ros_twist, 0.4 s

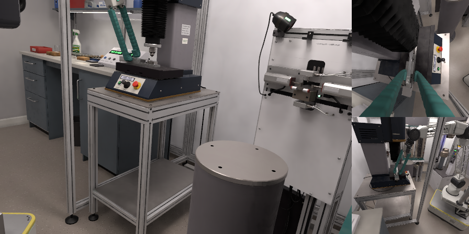R 722 639 1040, 34 17 -93, -63 -69 -36, 36. Camera 830 -883 1151, 11 95 -29, 99 -8 8

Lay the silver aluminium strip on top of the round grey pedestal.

twist: {linear: {x: -0.026, y: -0.029, z: 0.000}, angular: {x: -0.03, y: 0.00, z: 0.32}}
gripper: {position: 0.036}
